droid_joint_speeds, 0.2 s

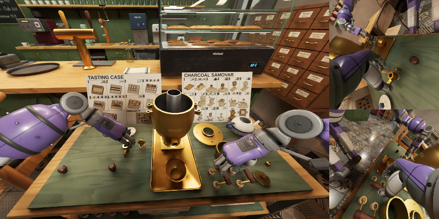R joints 90 92 -71 128 115 -56 -61, 337 -252 93, 0 0 -100, 9 100 0, 35, tips 15 22 124, 24 72 125, 6 72 125, -10 40 66. L joints 91 46 -57 94 103 -78 -86, 509 123 88, 25 -15 -96, 50 87 0, 64, tips 15 -7 125, 23 -87 125, 6 -86 125, -10 -40 66. Torso joints 345. Base. Head -8 37. Camera 196 -12 478, 79 -11 -60, -14 -99 0

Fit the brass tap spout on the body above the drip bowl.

[0.00, 0.00, 0.00, 0.00, 0.00, 0.00, 0.00, 0.63, 0.000, 0.000, 0.000, 0.000, 0.000, 0.000, 0.000, 0.000, 0.000, 0.000, 0.000, 0.000, -0.15, -0.02, -0.02, -0.07, -0.09, 0.12, -0.09, 0.48, 0.000, -0.032, 0.000, 0.000, 0.032, 0.000, 0.000, 0.033, 0.000, 0.000, 0.000, 0.000, 0.000, 0.000, 0.000, 0.00, 0.00, 0.00]
